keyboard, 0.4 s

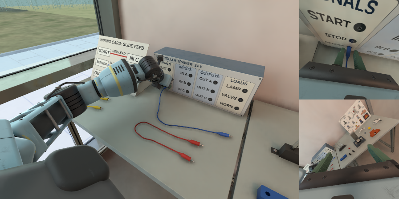R 328 11 -328, 61 42 67, 53 42 -74, 110. L 84 380 638, 41 71 57, 82 -1 -58, 28. Base. Head 45 36. Camera 424, 0 59 81, 100 0 0

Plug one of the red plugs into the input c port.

L> a5 r8 s6
